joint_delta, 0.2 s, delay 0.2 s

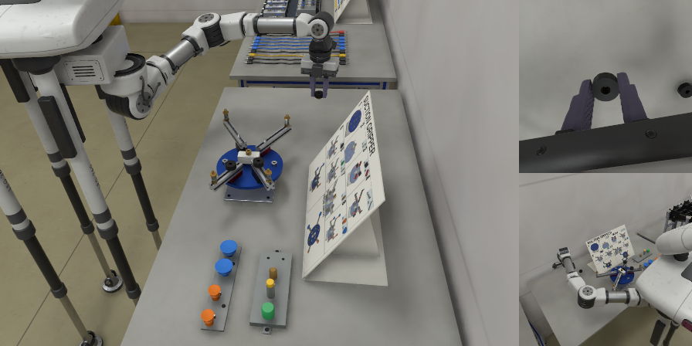R joints -60 102 87 81 79 95 86, 794 186 128, 1 0 -100, 95 -31 1, 28. Torso joints 606. Base. Camera 661 -1060 820, -5 77 -63, 100 2 -5

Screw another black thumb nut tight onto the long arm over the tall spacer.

R454562446614424528250472 B500500500
